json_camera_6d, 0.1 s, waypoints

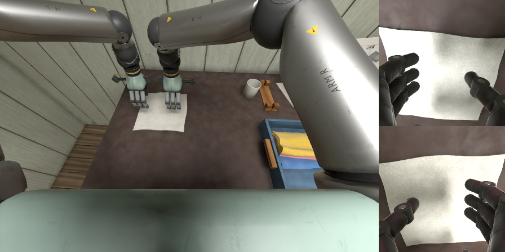R -68 -124 640, 0 54 84, -4 84 -54, 64, tips 0 -41 145, 23 40 147, 0 40 147, -23 40 147. L -218 -130 645, -1 55 84, 5 -84 55, 64, tips 0 41 145, 23 -40 147, 0 -40 147, -23 -40 147. Base. Head 0 58. Camera 1368, 0 -52 -85
{"right": {"position": [-0.068, -0.124, 0.640], "rotation": [0.999, 0.035, -0.024, -0.042, 0.841, -0.539], "gripper": 0.064, "thumb": [0.000, -0.041, 0.145], "index": [0.023, 0.040, 0.147], "middle": [0.000, 0.040, 0.147], "ring": [-0.023, 0.040, 0.147]}, "left": {"position": [-0.218, -0.130, 0.645], "rotation": [-0.999, -0.042, 0.020, 0.047, -0.836, 0.547], "gripper": 0.064, "thumb": [0.000, 0.041, 0.145], "index": [0.023, -0.040, 0.147], "middle": [0.000, -0.040, 0.147], "ring": [-0.023, -0.040, 0.147]}, "base": [0.000, 0.000, 0.000], "head": [-0.001, 1.014]}

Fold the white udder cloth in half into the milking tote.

{"right": {"position": [-0.067, -0.110, 0.660], "rotation": [0.999, 0.033, -0.028, -0.043, 0.845, -0.533], "gripper": 0.064, "thumb": [0.000, -0.042, 0.145], "index": [0.023, 0.040, 0.147], "middle": [0.000, 0.040, 0.147], "ring": [-0.023, 0.040, 0.147]}, "left": {"position": [-0.218, -0.118, 0.664], "rotation": [-0.999, -0.042, 0.022, 0.047, -0.838, 0.543], "gripper": 0.064, "thumb": [0.000, 0.042, 0.145], "index": [0.023, -0.040, 0.147], "middle": [0.000, -0.040, 0.147], "ring": [-0.023, -0.040, 0.147]}, "base": [0.000, 0.001, 0.000], "head": [0.001, 1.011]}
